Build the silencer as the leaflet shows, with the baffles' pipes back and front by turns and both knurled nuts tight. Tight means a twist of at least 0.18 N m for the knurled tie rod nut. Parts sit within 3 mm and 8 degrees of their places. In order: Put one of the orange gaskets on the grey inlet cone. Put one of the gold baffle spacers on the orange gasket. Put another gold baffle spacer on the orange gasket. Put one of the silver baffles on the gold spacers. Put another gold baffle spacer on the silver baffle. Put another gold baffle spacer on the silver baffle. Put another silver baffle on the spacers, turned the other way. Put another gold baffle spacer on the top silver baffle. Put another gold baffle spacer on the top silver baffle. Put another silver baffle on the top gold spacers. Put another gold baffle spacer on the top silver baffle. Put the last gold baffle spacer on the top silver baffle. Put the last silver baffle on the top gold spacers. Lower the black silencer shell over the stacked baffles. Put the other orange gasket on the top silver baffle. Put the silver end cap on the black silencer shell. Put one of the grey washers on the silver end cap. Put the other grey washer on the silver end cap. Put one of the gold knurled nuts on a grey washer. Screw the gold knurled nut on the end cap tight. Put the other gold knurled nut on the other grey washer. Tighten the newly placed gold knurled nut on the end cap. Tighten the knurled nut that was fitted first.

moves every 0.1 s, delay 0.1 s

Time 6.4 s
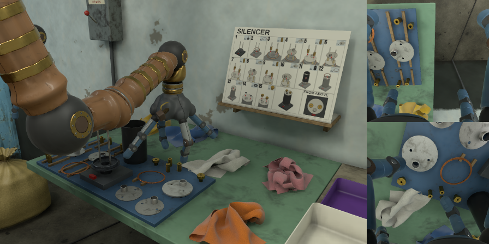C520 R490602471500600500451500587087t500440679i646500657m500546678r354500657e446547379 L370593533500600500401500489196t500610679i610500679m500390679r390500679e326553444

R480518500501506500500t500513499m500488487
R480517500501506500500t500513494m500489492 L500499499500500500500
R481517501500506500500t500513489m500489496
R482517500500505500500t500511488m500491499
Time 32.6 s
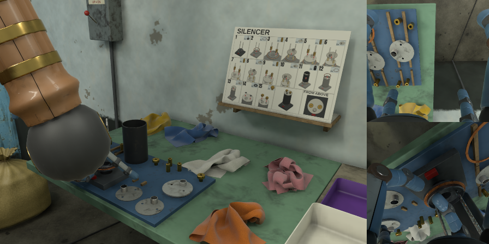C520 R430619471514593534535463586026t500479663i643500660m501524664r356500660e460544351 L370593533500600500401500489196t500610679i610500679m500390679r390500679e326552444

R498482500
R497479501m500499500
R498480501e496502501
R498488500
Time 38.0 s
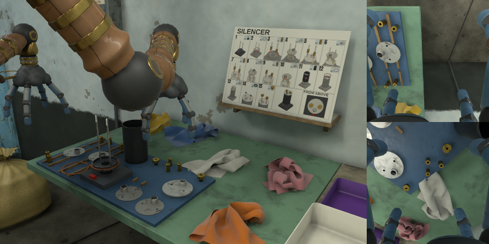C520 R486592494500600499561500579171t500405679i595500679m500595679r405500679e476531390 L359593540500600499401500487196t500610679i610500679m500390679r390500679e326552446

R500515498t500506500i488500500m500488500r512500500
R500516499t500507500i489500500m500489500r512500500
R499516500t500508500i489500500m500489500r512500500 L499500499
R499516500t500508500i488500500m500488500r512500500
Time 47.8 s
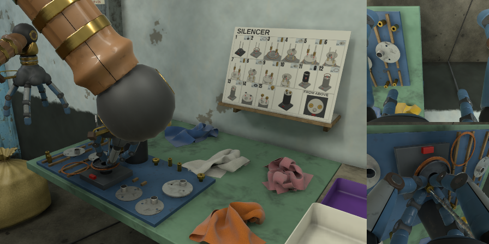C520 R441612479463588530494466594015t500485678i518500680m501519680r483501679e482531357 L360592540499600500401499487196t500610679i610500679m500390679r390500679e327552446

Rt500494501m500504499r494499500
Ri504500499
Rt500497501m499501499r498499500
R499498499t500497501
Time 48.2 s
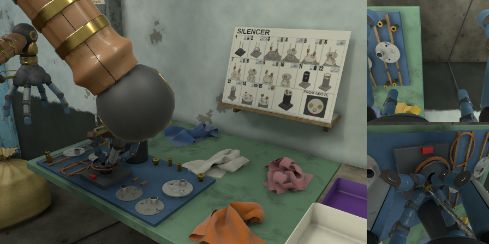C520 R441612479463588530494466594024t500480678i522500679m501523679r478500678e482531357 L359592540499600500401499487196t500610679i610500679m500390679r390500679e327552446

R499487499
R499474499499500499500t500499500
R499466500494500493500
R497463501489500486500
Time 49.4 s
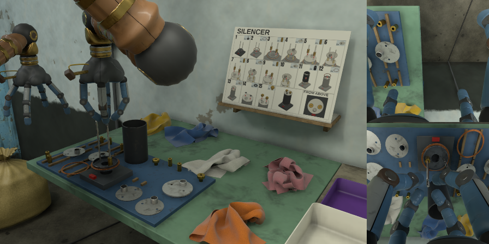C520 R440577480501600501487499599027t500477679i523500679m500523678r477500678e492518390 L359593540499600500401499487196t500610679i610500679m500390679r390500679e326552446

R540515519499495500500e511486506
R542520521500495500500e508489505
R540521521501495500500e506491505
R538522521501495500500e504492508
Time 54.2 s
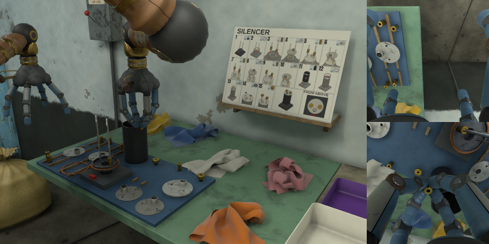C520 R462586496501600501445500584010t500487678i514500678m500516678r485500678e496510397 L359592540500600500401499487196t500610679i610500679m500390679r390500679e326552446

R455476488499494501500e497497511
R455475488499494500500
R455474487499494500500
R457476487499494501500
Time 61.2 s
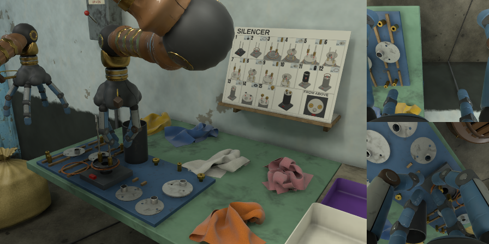C520 R454590464500600500417500555026t500477679i523500679m500523679r477500679e504509373 L360592540499600500401499487196t500610679i610500679m500390679r390500679e327552446

R500484499
R501474498t500498500
hold
R499504498
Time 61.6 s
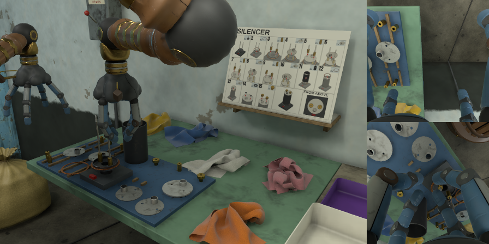C520 R454584464500600501417500556029t500476678i525500679m500525679r475500679e505507373 L360592540499600500401499487196t500610679i610500679m500390679r390500679e327552446

R498528499
R498544500
R499551499
R499552498e488513501
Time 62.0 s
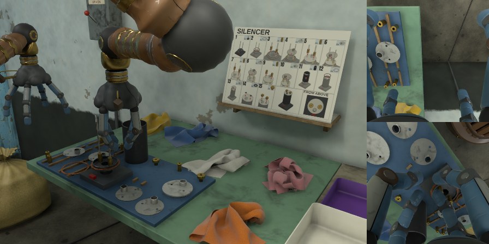C520 R454594464500600500417500556030t500475679i525500679m500525679r475500679e503510373 L360592540499600500401499487196t500610679i610500679m500390679r390500679e327552446

R500544498501500499500e490511501
R500533498
R499518498
hold
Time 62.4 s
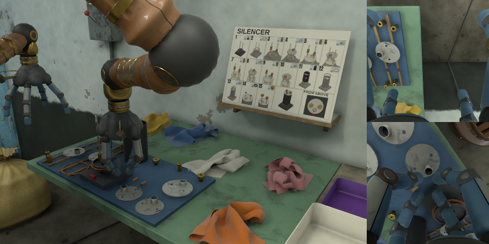C520 R454612463500600500417500555030t500475679i525500679m500525679r475500679e498516373 L360592540499600500401499487196t500610679i610500679m500390679r390500679e327552446

hold
hold
R500509497500504500500
R499518495500508500500
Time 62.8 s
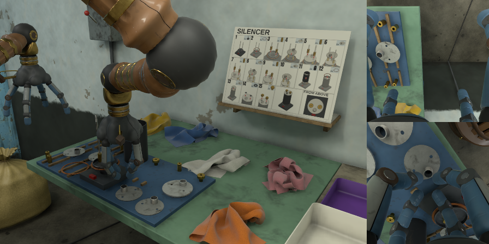C520 R454615463501600501417500555030t500475679i525500679m500525679r475500679e498516373 L360592540499600500401499487196t500610679i610500679m500390679r390500679e327552446

R499520496500507500500
R499518499
R499516500
R499514500
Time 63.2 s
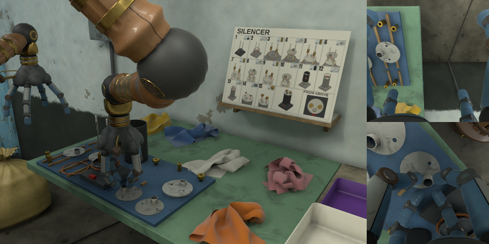C520 R454622462500600500422500562030t500475679i525500679m500525679r475500679e494520372 L360592540499600500401499487196t500610679i610500679m500390679r390500679e327552446

R499508500
hold
hold
Rt500503500i498500500m500497500r503500500
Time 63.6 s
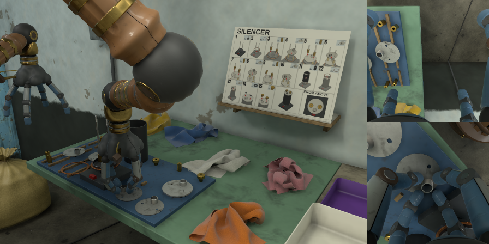C520 R454627462501600500422500562030t500475679i525500679m500525679r475500679e493522372 L360592540499600500401499487196t500610679i610500679m500390679r390500679e327552446

Rt500505500i495500500m500495500r505500500
Rt500506500
Rt500506500i495500500m500495500r505500500
Rt500506500i495500500m500495500r505500500
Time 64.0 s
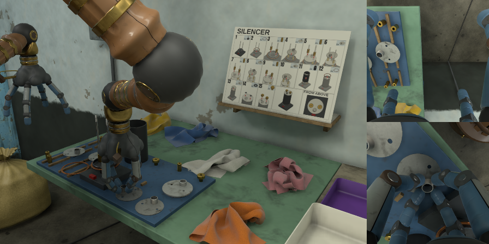C520 R454627462501600500422500562022t500479679i521500679m500521679r479500679e493522372 L360592540499600500401499487196t500610679i610500679m500390679r390500679e327552446

Rt500501500i495500500m500495500r505500500
Rt500503499i498500499m500497499r502500499
Rt500510494i488500493m500487492r512500493
Rt500518490i478500486m500477485r522500486
Rt500522486i472500481m500471480r529500481
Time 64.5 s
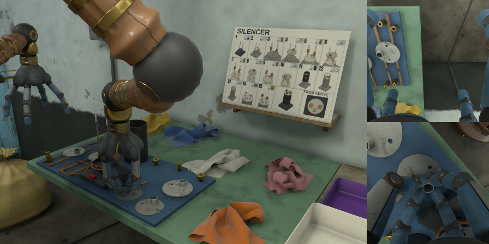C520 R454627462501600500422500562018t500482680i519500680m500519680r481500680e493522372 L360592540499600500401499487196t500610679i610500679m500390679r390500679e327552446

Rt500521487r528500482
R500497500r527500482
R500488500t500520488i474500483
R499477500500502500500m500472482
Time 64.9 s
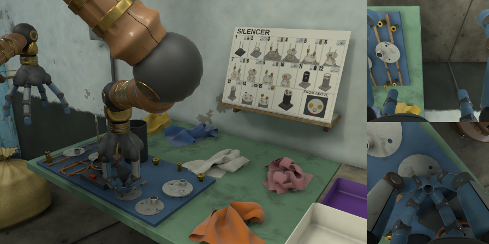C520 R454627462501600500422500562014t500484679i517500678m500518678r483500678e493522372 L360592540499600500401499487196t500610679i610500679m500390679r390500679e327552446

R499467500500510500500
R499459500500519500500
R499452500500526500500
R500448500500529500500
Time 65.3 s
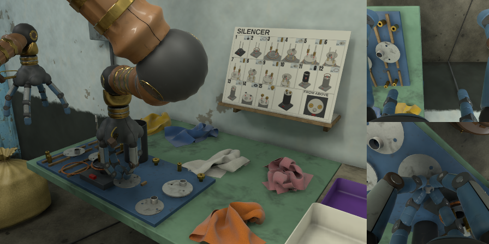C520 R454614463501600501432500573014t500484679i517500678m500518678r483500678e494521369 L360592540499600500401499487196t500610679i610500679m500390679r390500679e327552446

R500446500499530500500
R500445501499531500500e493507501
R497446505499534500500e488510509
R492448512499536500500e482514519
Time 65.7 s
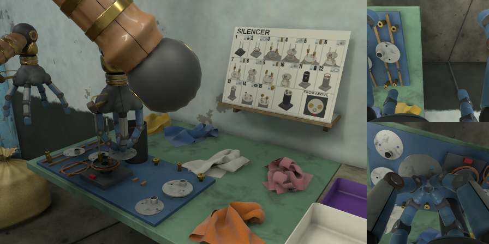C520 R454593463501600501465500594014t500484679i517500678m499518678r483499678e491524366 L359592539499600500401499487196t500610679i610500679m500390679r390500679e327552446

R483458522500538500500e476516534
R477469532500539500500e475513545
R473483540499535500500i474499483m502472481r527502482e487499552
R473493543499530499500e501484554
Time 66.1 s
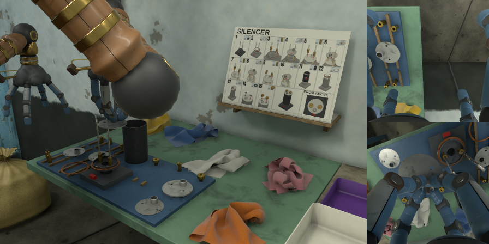C520 R449572472500600500527500596014t500484679i517500678m499518678r483499678e482530378 L360592539499600500401499487196t500610679i610500679m500390679r390500679e327552446

R479502536500523499500e506481543
R485507524501517500500e504486527
R492506511502509500500e502493512
Re501498503
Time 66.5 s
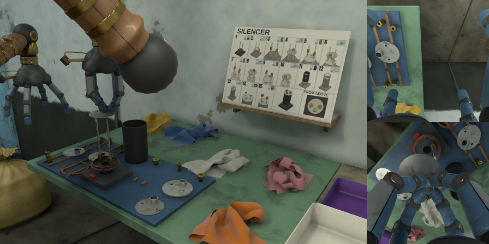C520 R440571487501600498557501582014t500484679i517500678m500518678r483499678e483523396 L359593540499600500401499487196t500610679i610500679m500390679r390500679e327552446

hold
R499499499501500501500
hold
R499500499500496500500e509491504
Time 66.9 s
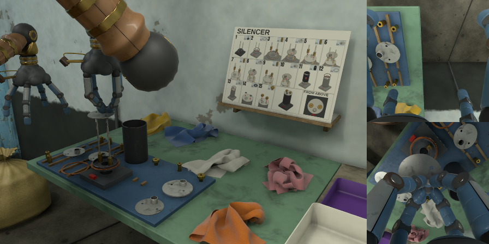C520 R439572488501600500561500579014t500484679i517500678m500518678r483499678e483523397 L359592539500600500401499487196t500610679i610500679m500390679r390500679e326552446

R499501498500492500500e517482506
R499501498500494500500
R499501498
R499502498500499501500i474498483m500472482r527503482
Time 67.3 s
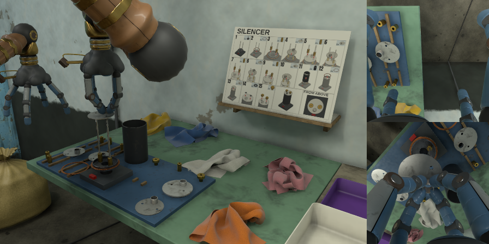C520 R438573489501600500556500583014t500484679i517500678m500518678r483499678e487519398 L359592540500600500401499487196t500610679i610500679m500390679r390500679e327552446

R500503499
R500504499
R500504499
hold
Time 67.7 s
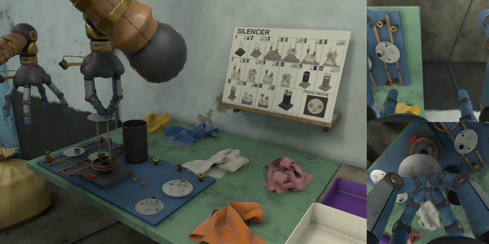C520 R438575488500600500555500584014t500484679i517500678m500518678r483500678e487519397 L359592540500600500401499487196t500610679i610500679m500390679r390500679e326552446

hold
hold
R500510499500499500500e501499501
R500520500500498500500
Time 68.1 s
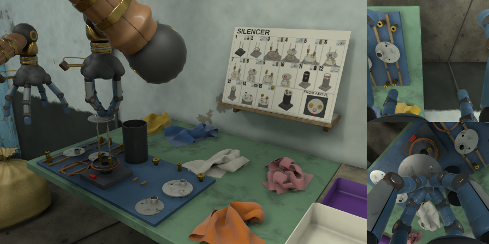C520 R438575489500600500555500584014t500484679i517500678m500518678r483500678e487520397 L359592540500600500401499487196t500610679i610500679m500390679r390500679e326552446

R499527499500498500500
R498531498
R498535498
R498537499e493507496
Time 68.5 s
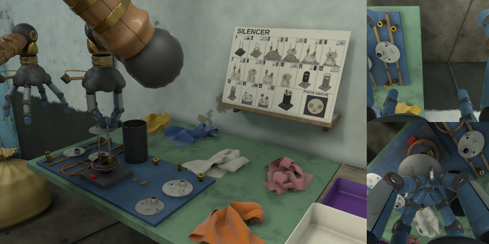C520 R438585489500600499553501585014t500484679i517500678m500518678r483500678e485522396 L359592540500600500401499487196t500610679i610500679m500390679r390500679e327552446

R498536498
R499533498
R499525499
R498515499
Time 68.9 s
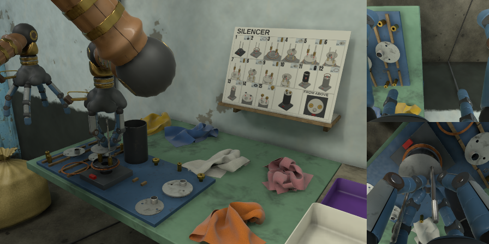C520 R438603489500600499553501585014t500484679i517500678m500518678r483500678e481526394 L360592540500600500401499487196t500610679i610500679m500390679r390500679e326552446

R498506499
hold
R499500499
hold
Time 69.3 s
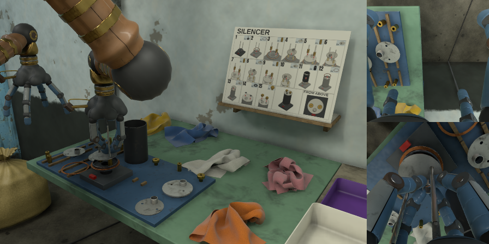C520 R438607489500600499553501585014t500484679i517500678m500518678r483500678e480527394 L359592540500600500401499487196t500610679i610500679m500390679r390500679e326552446

Rt500515491i480499488m501478487r521502487
Rt500505497i493500496m500492496r507501496
Rt500499500i501500500m500501500r499500500
Rt500499500i501500500m500501500r499500500
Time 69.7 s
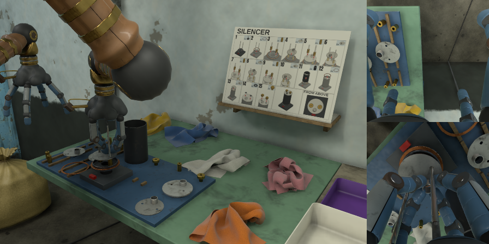C520 R438607489500600499553501585016t500483679i518500678m499519679r482500679e480527394 L359592540500600500401499487196t500610679i610500679m500390679r390500679e327552446

Rt500498500i502500500m500501500r499500500
Rt500498499i502500499m500502499r499500499
Rt500494499i505500499m500505499r495500499
Ri505500501m501505500r494500500
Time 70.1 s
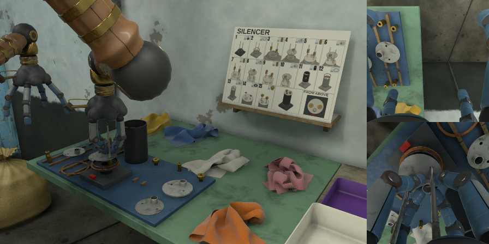C520 R438607489500600499553501585021t500480679i520500678m499521679r480500679e480527394 L359592540500600500401499487196t500610679i610500679m500390679r390500679e327552446

Rt500496500m501503500
Rr498500501
R499498499
R499484499r501500500e506494504
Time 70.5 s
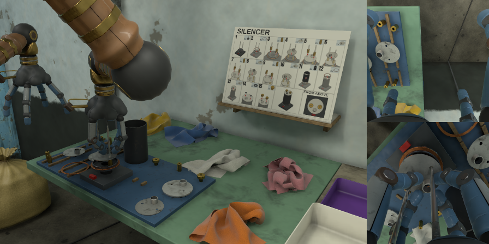C520 R438607489500600499553501585029t500475678i524500679m500524678r474500679e480527393 L359592540500600500401499487196t500610679i610500679m500390679r390500679e327552446

R499467498
R500453499m500500501
R499448498e512487508
R500446499e513484511
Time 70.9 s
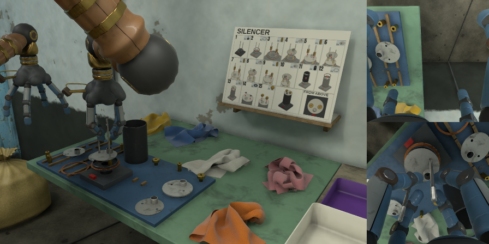C520 R438592489500600500553500585030t500475678i524500679m500525679r475500679e483524394 L359592540500600500401499487196t500610679i610500679m500390679r390500679e327552446

R503449500500498500500e512483512
R516465501499493500500
R530486502499487500500
R540507503500485500500
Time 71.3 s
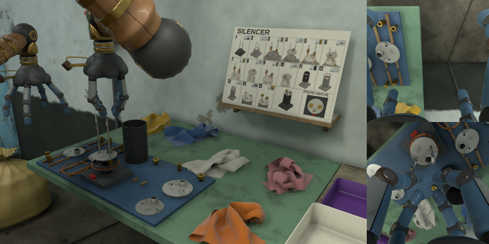C520 R442574489501600500547500589030t500475678i524500679m500525679r475500679e489517397 L359592540500600500401500487196t500610679i610500679m500390679r390500679e326552446

R545521502500486500500
R546528502500486500500e514490491
R546528503500486500500e513489494
R545527505500487500500e509491497
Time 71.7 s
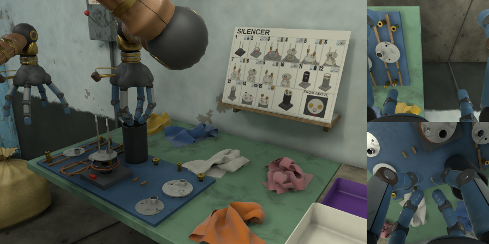C520 R462584491500600499525500597030t500475678i524500679m500525679r475500679e496512393 L360592540500600500401499487196t500610679i610500679m500390679r390500679e326552446

R545527506501487499500e507492500
R545528505501487499500e506492502
R545528504501487500500
R543530504501486500500
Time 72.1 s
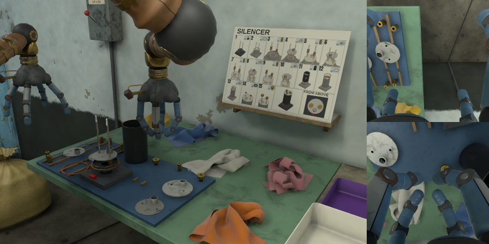C520 R482597494500600499506501600030t500475678i524500679m500525679r475500679e499509392 L359592540500600500401499487196t500610679i610500679m500390679r390500679e326552446

R538533503501487499500
R523533502501490499500
R507529500501494499500
R499517499
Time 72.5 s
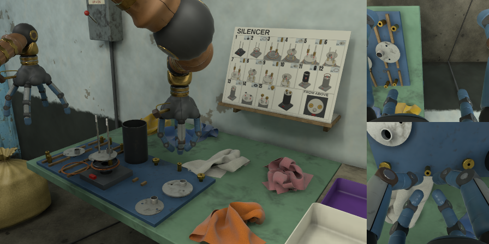C520 R496611495500600499488501599030t500475678i524500679m500525679r475500679e498508396 L360592540499600500401499487196t500610679i610500679m500390679r390500679e326552446

hold
hold
R498499499500500500500
hold
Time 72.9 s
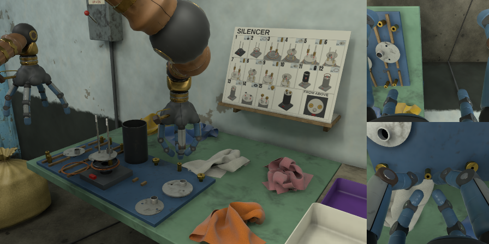C520 R496614495501600500487500599030t500475678i524500679m500525679r475500679e497510396 L359592540500600500401499487196t500610679i610500679m500390679r390500679e326552445

R499507500e498499507
R499519499e493503509
R498525498
R498523498
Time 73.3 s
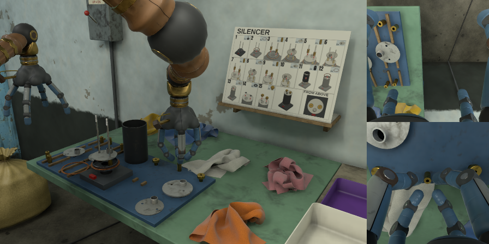C520 R496620495500600500487500599030t500475678i524500679m500525679r475500679e496510398 L360592540499600500401499487196t500610679i610500679m500390679r390500679e326552446

R499515499
R500506499
hold
hold
